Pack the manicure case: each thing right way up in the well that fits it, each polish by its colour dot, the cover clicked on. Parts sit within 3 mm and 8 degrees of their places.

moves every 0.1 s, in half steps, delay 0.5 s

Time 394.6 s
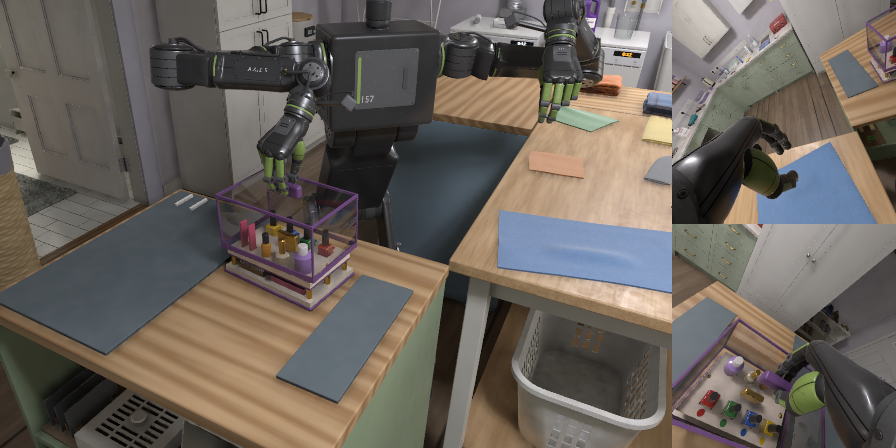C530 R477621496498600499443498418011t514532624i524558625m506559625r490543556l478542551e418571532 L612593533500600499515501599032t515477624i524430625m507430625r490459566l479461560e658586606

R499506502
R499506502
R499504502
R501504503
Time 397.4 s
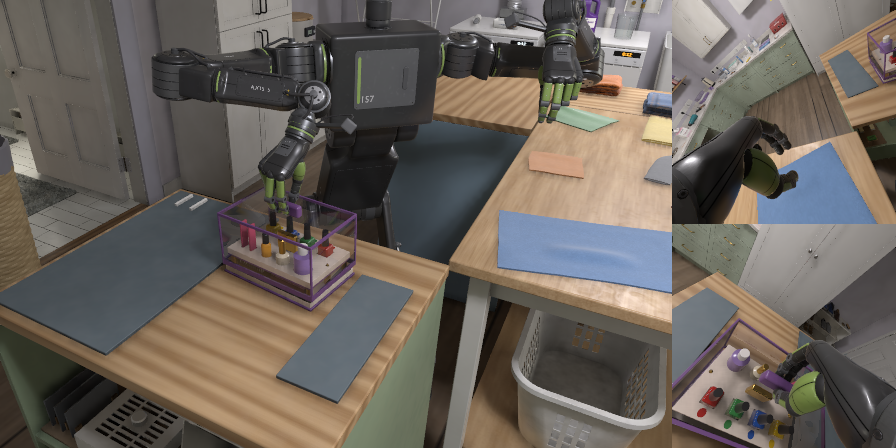C530 R477632495497600499442497418011t515533624i524558626m506559625r490543556l478542551e419575530 L612593533500600499515501599032t515477624i524430625m507430625r490459566l479461560e658586606

R498498504
hold
hold
hold
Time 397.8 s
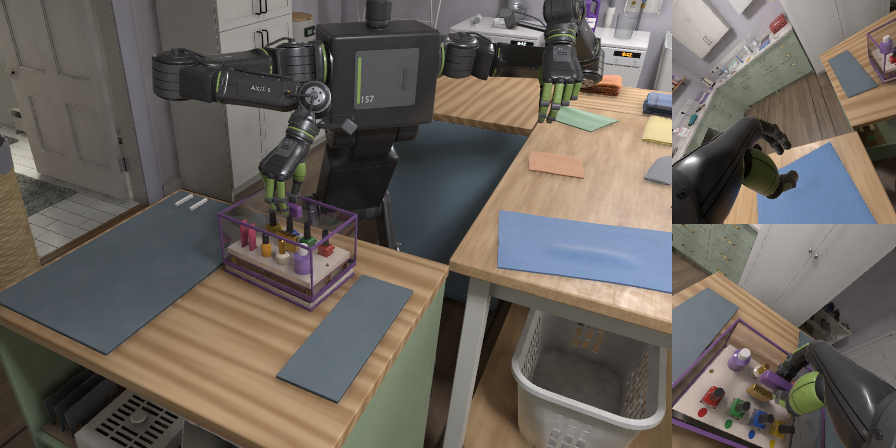C530 R477632495497600499442497419011t515533624i524558626m506559625r490543556l478542551e419575530 L612593533500600499515501599032t515477624i524430625m507430625r490459566l479461560e658586606

hold
hold
hold
R500496500
R500498500500502500500
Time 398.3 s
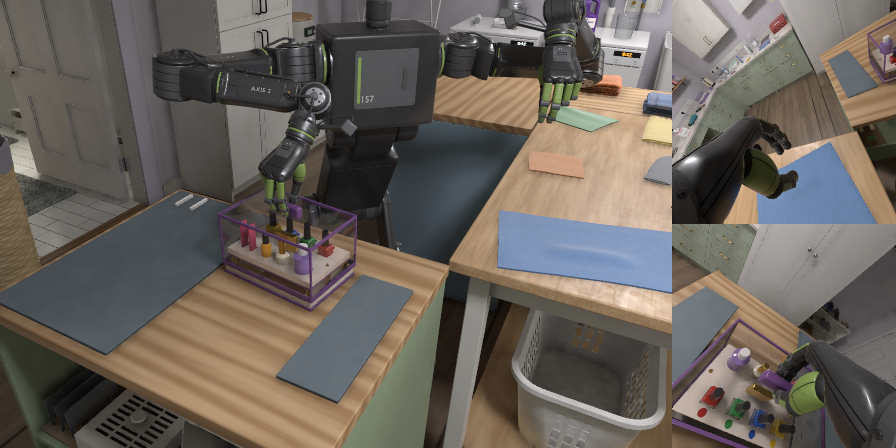C530 R477632496497600499441497419011t515533624i524558626m506559625r490543556l478542551e419575530 L612593533500600499515501599032t515477624i524430625m507430625r490459566l479461560e658586606

hold
R500498504
R498498504
R499500502
hold
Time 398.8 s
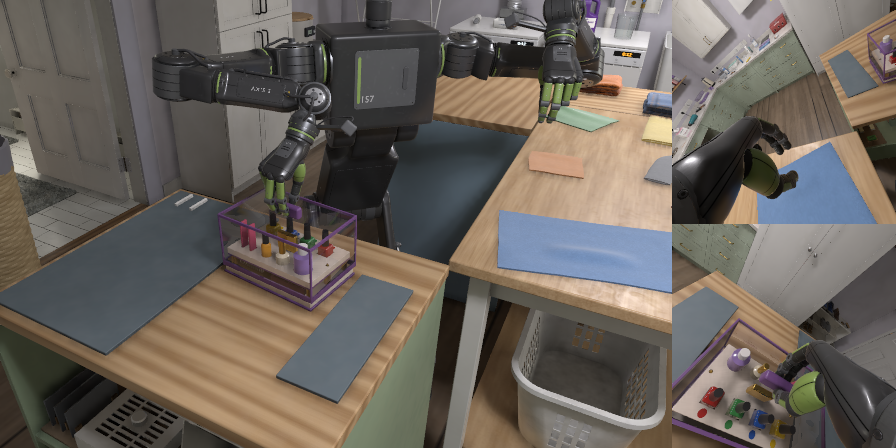C530 R477633495497600499441497419011t515533624i524558626m506559625r490543556l478542551e419575530 L612593533500600499515501599032t515477624i524430625m507430625r490459566l479461560e658586606

R501498503e501494498
R498498504e504492500
R498498504
R501498503
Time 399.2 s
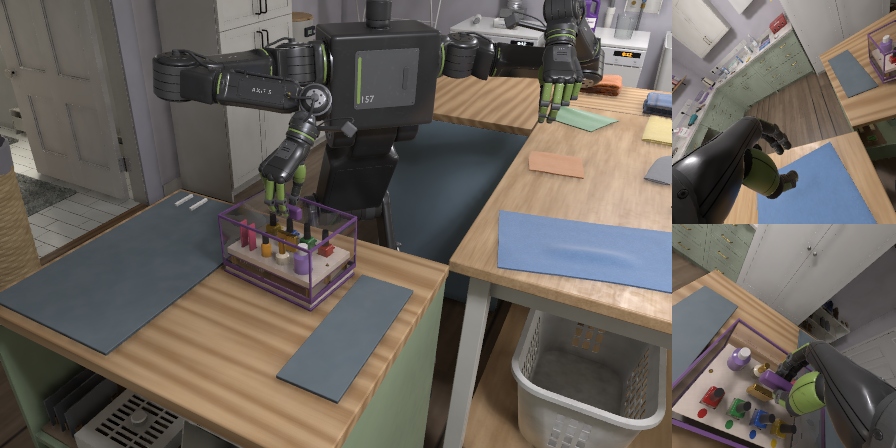C530 R477633496497600499441498419011t515533624i524558626m506559625r490543556l478542551e419575530 L612593533500600499515501599032t515477624i524430625m507430625r490459566l479461560e658586606

R499498502
R499500502
R499500502
R501500503t502518494i498490496m500490495
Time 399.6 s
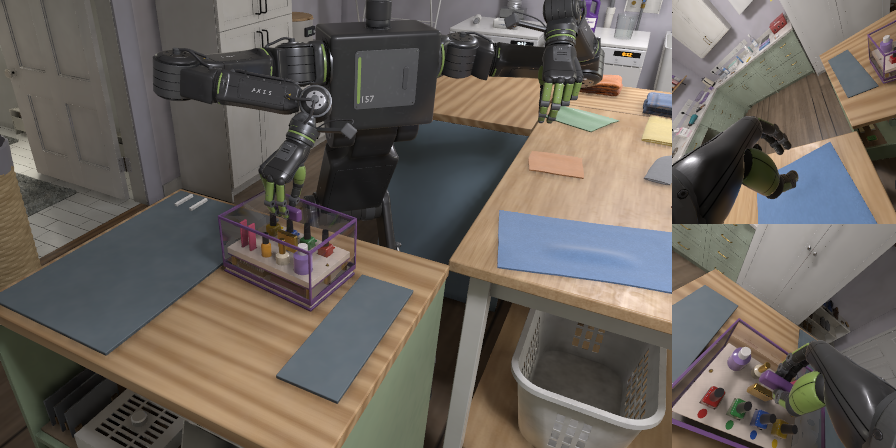C530 R477634496497600499441497420011t515533624i524558626m506559625r490543556l478542551e419575529 L612593533500600499515501599032t515477624i524430625m507430625r490459566l479461560e658586606

R501502503
hold
R499498502
R499498502
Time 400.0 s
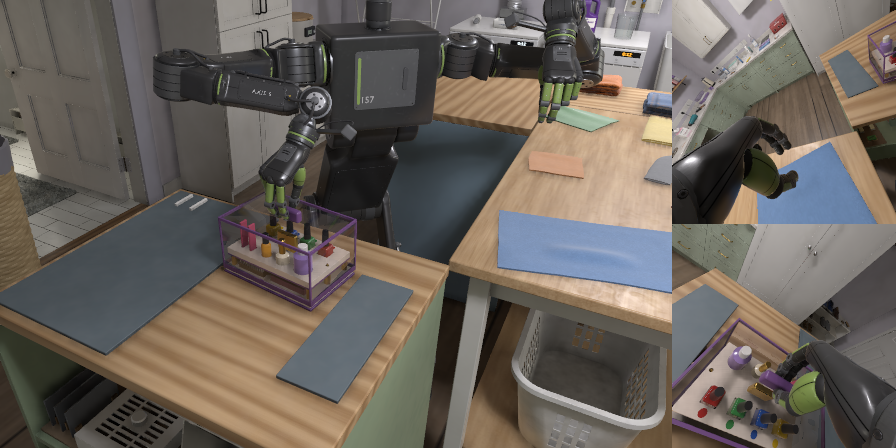C530 R477635496497600499441498419011t515533624i524558626m506559625r490543556l478542551e419575530 L612593533500600499515501599032t515477624i524430625m507430625r490459566l479461560e658586606

hold
R499498502
R499500502
hold
